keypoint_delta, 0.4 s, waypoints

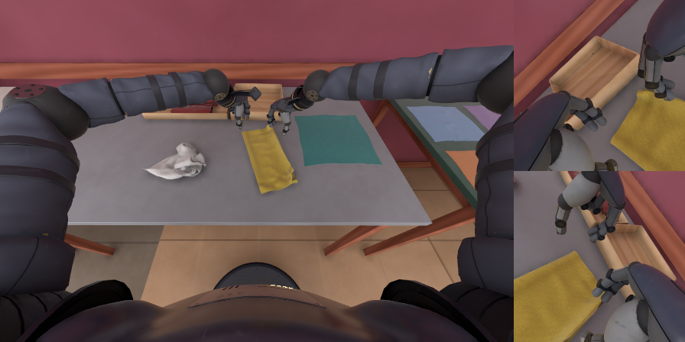R 79 422 500, -1 100 -1, -60 0 80, 46, tips 15 16 124, 24 77 125, 6 77 125, -10 40 66, -22 40 59. L -53 417 535, 7 100 2, -25 4 -97, 45, tips 15 -17 124, 24 -77 126, 7 -77 125, -10 -40 66, -22 -39 60. Base. Head 0 54. Camera 523, 0 81 58, 100 0 0

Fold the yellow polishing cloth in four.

R475533589482500489520498518t500500500i500500500m500500500r500500500l500500500 L462505520508497493492503487t500500500i500500500m500500500r500500500l501500499 B500500500
